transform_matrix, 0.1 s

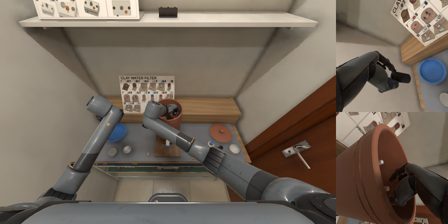R 563 -44 301, -11 -44 -89, 91 -41 9, 28, tips 17 16 124, 26 76 125, 6 44 75, -13 40 67. L 519 392 379, -9 44 -89, -90 -41 -11, 13, tips 16 -25 124, 25 -63 125, 6 -45 63, -14 -43 56. Base. Head 0 50. Camera 127 0 875, 64 0 -77, 0 -100 0
right matrix: 0.409 0.906 -0.111 0.563 0.798 -0.414 -0.438 -0.044 -0.443 0.090 -0.892 0.301; gripper: 0.028; thumb: 0.017 0.016 0.124; index: 0.026 0.076 0.125; middle: 0.006 0.044 0.075; ring: -0.013 0.040 0.067
left matrix: 0.418 -0.904 -0.092 0.519 -0.795 -0.413 0.443 0.392 -0.439 -0.112 -0.891 0.379; gripper: 0.013; thumb: 0.016 -0.025 0.124; index: 0.025 -0.063 0.125; middle: 0.006 -0.045 0.063; ring: -0.014 -0.043 0.056
base: 0.000 0.000 0.000
head: 0.000 0.873

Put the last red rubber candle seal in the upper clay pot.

right matrix: 0.409 0.906 -0.111 0.564 0.798 -0.414 -0.439 -0.045 -0.443 0.090 -0.892 0.324; thumb: 0.016 0.016 0.124; index: 0.026 0.077 0.125; middle: 0.006 0.044 0.074; ring: -0.013 0.040 0.066
left matrix: 0.418 -0.904 -0.092 0.519 -0.795 -0.413 0.444 0.392 -0.439 -0.112 -0.891 0.380; gripper: 0.000; thumb: 0.018 -0.035 0.122; index: 0.024 -0.054 0.122; middle: 0.006 -0.045 0.064; ring: -0.014 -0.043 0.057
head: 0.003 0.872
